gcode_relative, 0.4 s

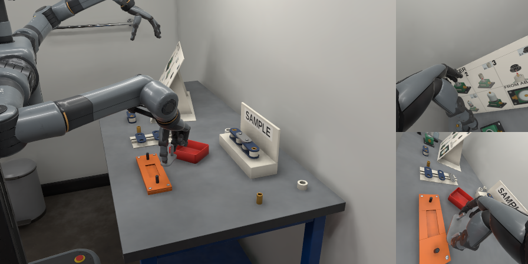R 444 -397 88, -9 4 -99, 76 65 -5, 36, tips 17 10 124, 27 82 125, 6 45 63, -14 42 56. L 592 282 321, 1 0 -100, -100 0 -1, 96, tips 17 13 122, 29 -106 123, 6 -107 125, -18 -107 121. Base. Camera 140 -1280 560, 37 84 -40, 91 -41 -2

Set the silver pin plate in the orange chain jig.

T1 G91 G1 X-16.8 Y23.9 Z-1.0 A0.3 B0.9 C15.8 S21.4
